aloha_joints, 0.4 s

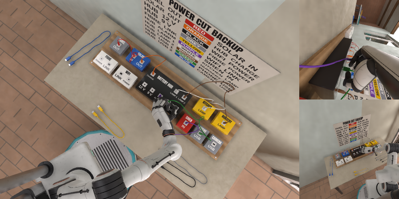R joints 10 41 106 -65 -82 -12, 709 138 100, 80 43 -42, -44 89 8, 10, tips 24 44 155, 25 89 157, 9 62 105, -14 57 94, -30 56 84. Torso joints 487. Base. Camera 529 49 1277, 7 13 -99, 86 -51 0
[0.172, 0.709, 1.847, -1.142, -1.424, -0.210, 0.07, 0.024, 0.044, 0.155, 0.025, 0.089, 0.157, 0.009, 0.062, 0.105, -0.014, 0.057, 0.094, -0.030, 0.056, 0.084, 0.487, 0.000, 0.000, 0.000]

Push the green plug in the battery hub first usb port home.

[0.166, 0.720, 1.831, -1.140, -1.419, -0.207, 0.07, 0.024, 0.044, 0.155, 0.025, 0.089, 0.157, 0.009, 0.062, 0.105, -0.014, 0.057, 0.094, -0.030, 0.055, 0.085, 0.487, 0.000, 0.000, 0.000]
